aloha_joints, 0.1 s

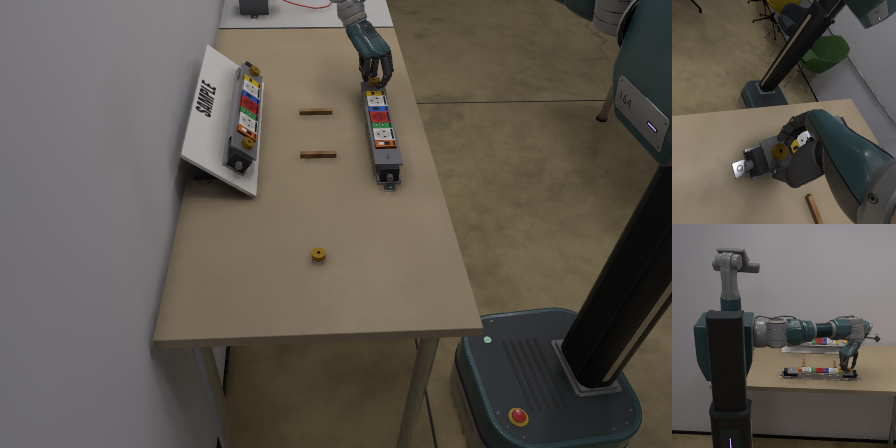R joints 77 70 -98 51 -61 103 32, 399 -529 59, 1 1 -100, -60 80 0, 35, tips 15 22 124, 24 72 125, 7 72 125, -10 40 66, -21 39 59. Torso joints 639. Base. Camera 670 647 744, -11 -70 -70, -99 14 2
[1.339, 1.223, -1.702, 0.895, -1.060, 1.792, 0.551, 0.36, 0.015, 0.022, 0.124, 0.024, 0.072, 0.125, 0.007, 0.072, 0.125, -0.010, 0.040, 0.066, -0.021, 0.039, 0.059, 0.639, 0.000, 0.000, 0.000]

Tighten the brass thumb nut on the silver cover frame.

[1.379, 1.184, -1.737, 0.986, -1.295, 1.867, 0.226, 0.37, 0.015, 0.022, 0.124, 0.024, 0.072, 0.125, 0.007, 0.072, 0.125, -0.010, 0.040, 0.066, -0.021, 0.040, 0.059, 0.639, 0.000, 0.000, 0.000]
